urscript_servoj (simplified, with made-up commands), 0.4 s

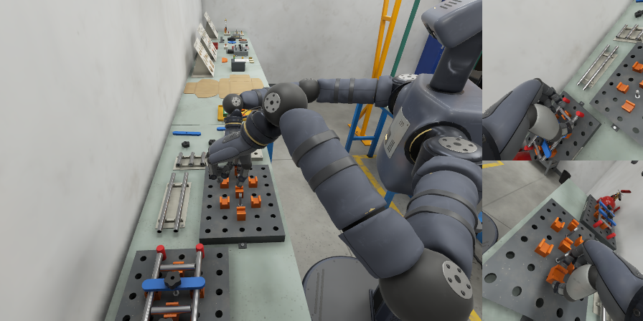R joints 82 9 -84 54 115 -76 -71, 581 34 940, 0 0 -100, -35 94 0, 14, tips 15 27 124, 15 66 125, 7 45 62, -10 43 56, -22 41 51. L joints 87 73 -59 114 77 -87 38, 502 345 1136, 0 0 -100, -100 0 0, 17, tips 15 -25 125, 15 -69 125, 7 -43 75, -10 -40 66, -22 -39 60. Torso joints 688. Base. Camera 345 775 1504, 24 -79 -57, -95 -30 1
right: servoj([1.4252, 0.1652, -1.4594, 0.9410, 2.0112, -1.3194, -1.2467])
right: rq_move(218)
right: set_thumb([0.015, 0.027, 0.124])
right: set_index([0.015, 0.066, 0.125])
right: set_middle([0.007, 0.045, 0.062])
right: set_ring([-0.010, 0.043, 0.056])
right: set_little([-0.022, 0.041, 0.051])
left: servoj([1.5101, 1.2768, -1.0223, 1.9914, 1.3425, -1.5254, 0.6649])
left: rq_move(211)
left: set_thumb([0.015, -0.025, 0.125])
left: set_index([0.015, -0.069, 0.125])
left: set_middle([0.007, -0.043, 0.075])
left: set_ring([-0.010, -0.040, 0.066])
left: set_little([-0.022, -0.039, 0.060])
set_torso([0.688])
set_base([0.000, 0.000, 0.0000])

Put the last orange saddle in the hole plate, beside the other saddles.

right: servoj([1.4206, 0.1557, -1.4523, 0.9187, 2.0173, -1.3327, -1.2753])
right: rq_move(255)
right: set_thumb([0.016, 0.042, 0.121])
right: set_index([0.017, 0.051, 0.121])
right: set_ring([-0.010, 0.043, 0.055])
left: rq_move(212)
left: set_thumb([0.015, -0.024, 0.125])
left: set_index([0.015, -0.069, 0.126])
left: set_ring([-0.010, -0.040, 0.067])
left: set_little([-0.021, -0.039, 0.060])
set_base([0.000, 0.000, 0.0001])
